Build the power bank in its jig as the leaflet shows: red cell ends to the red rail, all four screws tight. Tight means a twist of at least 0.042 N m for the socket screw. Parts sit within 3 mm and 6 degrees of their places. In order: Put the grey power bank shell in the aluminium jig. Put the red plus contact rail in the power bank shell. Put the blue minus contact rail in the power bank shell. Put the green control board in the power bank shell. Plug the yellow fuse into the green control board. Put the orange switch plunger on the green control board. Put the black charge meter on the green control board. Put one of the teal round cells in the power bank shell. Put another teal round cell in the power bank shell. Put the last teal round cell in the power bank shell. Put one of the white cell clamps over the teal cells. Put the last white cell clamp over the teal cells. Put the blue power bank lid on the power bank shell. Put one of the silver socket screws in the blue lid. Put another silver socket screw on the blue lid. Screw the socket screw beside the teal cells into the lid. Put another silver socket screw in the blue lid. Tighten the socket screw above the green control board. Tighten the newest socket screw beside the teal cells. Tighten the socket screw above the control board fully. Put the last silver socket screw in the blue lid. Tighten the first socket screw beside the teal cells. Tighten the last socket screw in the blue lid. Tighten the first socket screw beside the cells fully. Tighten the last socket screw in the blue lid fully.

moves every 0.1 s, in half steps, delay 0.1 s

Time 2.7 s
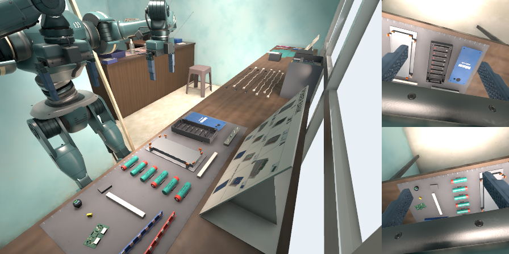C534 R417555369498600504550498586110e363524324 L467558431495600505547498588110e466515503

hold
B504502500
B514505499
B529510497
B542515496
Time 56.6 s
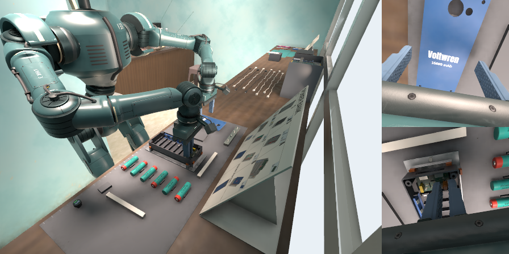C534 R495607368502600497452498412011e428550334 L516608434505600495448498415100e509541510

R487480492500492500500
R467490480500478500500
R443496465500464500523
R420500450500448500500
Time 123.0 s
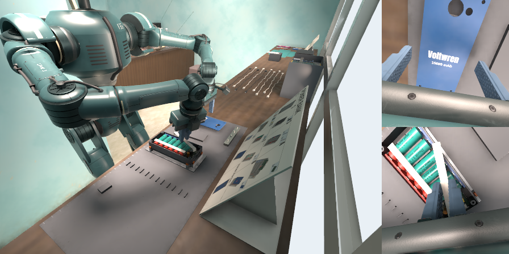C534 R489602380479595524575500566011e433546337 L516608434505600495448498415100e509541510

R469498519508458507500
R481498512505474504500
R492500506503486500500
R497500502
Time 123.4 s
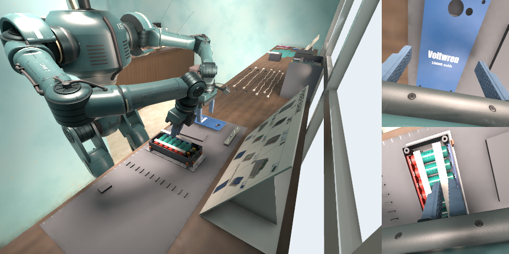C534 R483602384469593521554499584011e433546338 L516608434505600495448498415100e509541510

hold
hold
R502514499501502502500 L501514502
R502526499 L501526502
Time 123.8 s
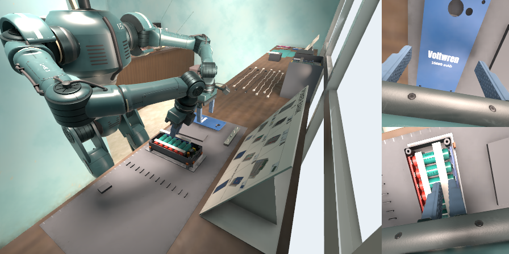C534 R483602384469593521553498585011e433546338 L516608434505600495448498415100e509541510

R500528500 L501526502
R500522500 L502518499
R499516498 L502512499
R500512500 L500508500
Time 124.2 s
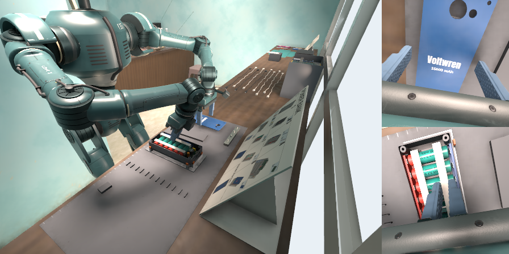C534 R483607384469593521553498585011e433549339 L516613434505600495448498415100e509543509

R500506500
hold
hold
L502500499500500500479
hold
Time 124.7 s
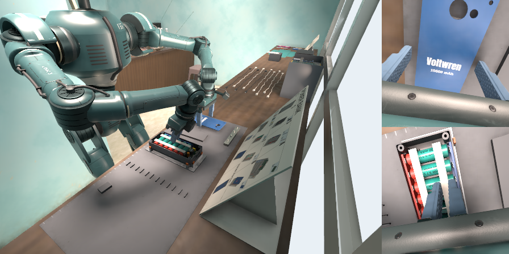C534 R483608384469593521553498585011e433549339 L516614434505600495448498415099e509543509

hold
hold
hold
hold
L500500500500500500495
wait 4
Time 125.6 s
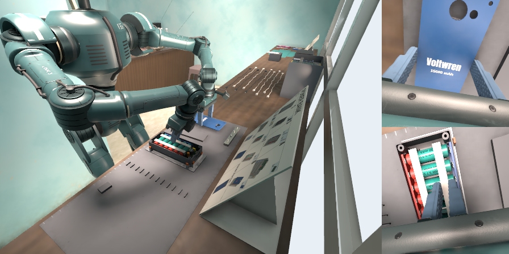C534 R483608384469593521553499585011e433549339 L517614434505600495448498415083e509543509

R500500500
hold
hold
hold
R500500500500500500514
R500500500500500500505
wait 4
R500496500 L500494500
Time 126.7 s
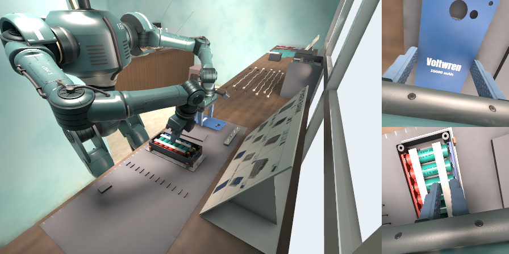C534 R483608384469593521553498585016e433549339 L517614434505600495448498415083e509543509

R500486500 L497482500
R496478495499500498500 L495466494
R489478486499498496500 L489448486
R476484468498496494495 L480442467
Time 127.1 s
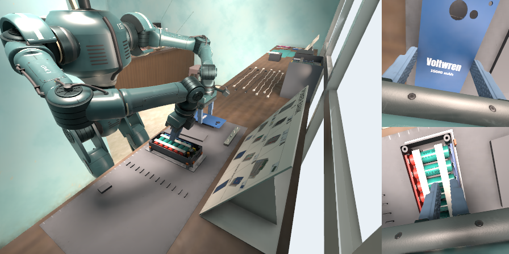C534 R482604383470593521553498585016e432547337 L515608433505600495448498415083e510541509

R456492443498492491500 L468454441500498500500
R441498422496490488500 L457476420
R433498408494488485500 L446492403500498500500
R427498400492488483500 L438500392500498500500
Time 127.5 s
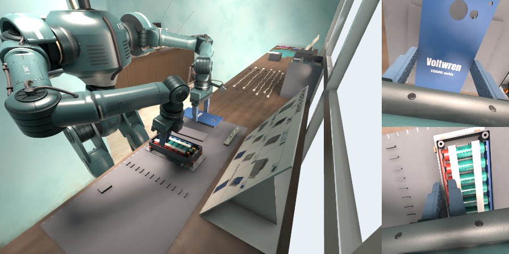C534 R471603368477596516547496588011e417545324 L507601417505600495449498414083e513541494

R423502398492486483500 L435500388500496500500e498506378
R421506399494486485500 L439498390
R418506399494486485500 L444496397
R419502400492488483500 L455498414
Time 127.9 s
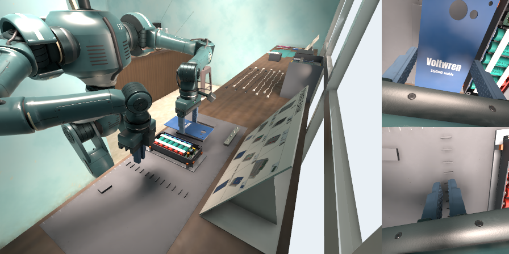C534 R455603347488599509537496593011e391542314 L494601395505600496450499413083e511542469

R426500406492488486500 L470498440499498498500
R441498419492490489500 L483500468
R460498445494492492500 L495500486
R476498468
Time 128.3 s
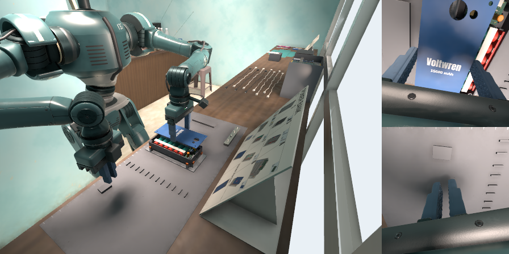C534 R443603330497600504530497595011e369538312 L490601386506600496451499413083e508543460

R489500486499498498500 L500500500
hold
hold
hold
L490500480
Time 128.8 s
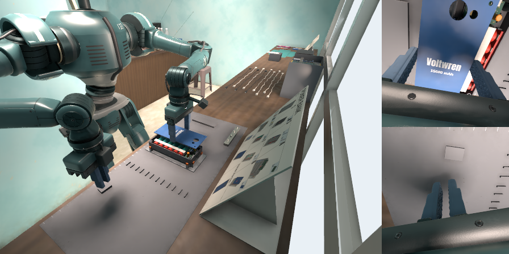C534 R441603328498600503529498596011e367537312 L490601386506600495451499413083e508543460

L480500460
L479502456
L483506465
L491510482498500501500
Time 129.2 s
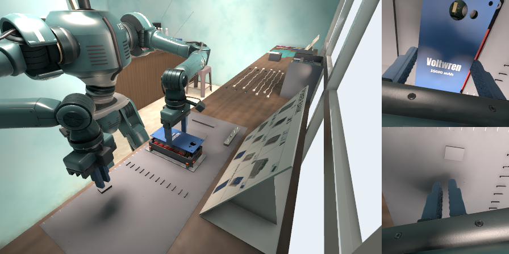C534 R441603328498600503529498596011e367538312 L486601379506600496451499413083e504543452

L498514494
L503514500
L501514502
L500512500
